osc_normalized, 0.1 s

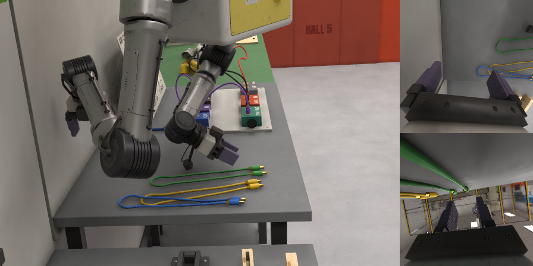R 73 -76 52, -66 -51 -55, 61 -79 0, 40. L 308 223 188, 13 -20 -97, -86 -51 -1, 94. Base. Camera -772 1081 665, 60 -72 -35, -78 -62 -6

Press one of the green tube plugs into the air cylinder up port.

[-0.060, -0.042, -0.013, 0.000, 0.002, 0.021, 0.48, 0.000, 0.000, 0.000, 0.000, 0.000, 0.000, -1.00, 0.000, 0.000, 0.000]
